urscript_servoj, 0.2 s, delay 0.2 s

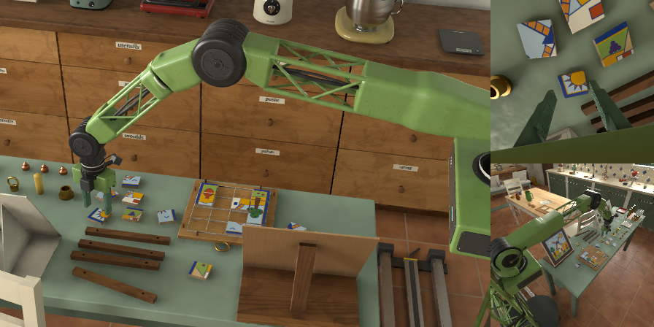R joints -1 78 58 0 44 103, 1097 23 34, 0 0 -100, -98 20 0, 59. Torso joints 902. Base. Camera 410 1330 1262, 16 -79 -59, -97 -24 5
servoj([-0.0220, 1.3676, 1.0096, 0.0023, 0.7654, 1.7905])
rq_move(110)
set_torso([0.902])
set_base([0.000, 0.000, 0.0000])

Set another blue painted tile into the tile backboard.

servoj([-0.0214, 1.3723, 1.0039, 0.0023, 0.7667, 1.7986])
set_base([0.000, 0.000, -0.0001])
